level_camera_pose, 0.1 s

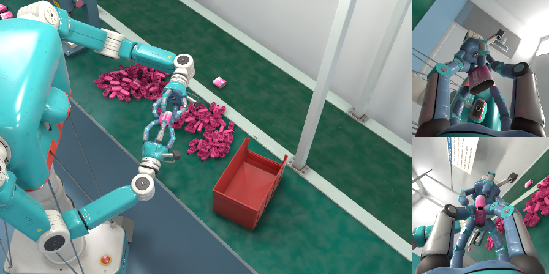R -96 1197 1029, 23 -24 94, -23 93 29, 21, tips 0 -16 122, 17 0 123, 0 18 122, -18 0 122. L -85 1191 1064, -24 9 -97, 94 -23 -25, 50, tips 0 32 123, 31 0 123, 0 -32 123, -32 0 123. Camera 1376, 3 77 63, 100 -3 0
R476799507523476594477593529021t500500500i500500500m500500500r500500500 L479798516476509403594477475050t500500500i500500500m500500500r500500500

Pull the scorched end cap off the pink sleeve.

R476799507523476594477593529006t500523485i467500475m500467476r532500477 L479797516483509402598490482050
